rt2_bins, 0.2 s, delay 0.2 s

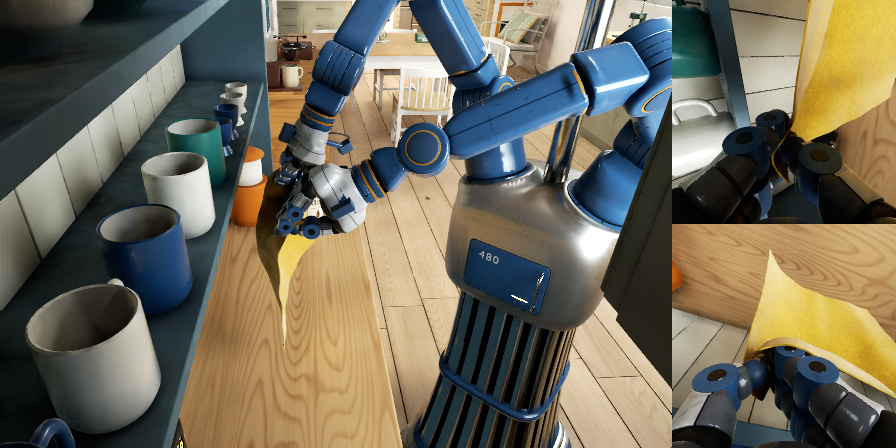R 524 -306 1203, 29 -29 -91, 51 85 -10, 0, tips 0 -18 113, 16 -3 114, -16 -2 114. L 655 -166 1225, 61 -61 -50, -36 36 -86, 0, tips 0 3 115, 22 -4 117, -19 -6 119. Camera 1069 286 1588, -64 -57 -51, -66 75 1

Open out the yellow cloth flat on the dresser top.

0 128 128 128 128 128 128 255 128 128 128 128 128 128 128 128 128 128 128 128 128 128 128 255 128 128 128 128 128 128 128 128 128
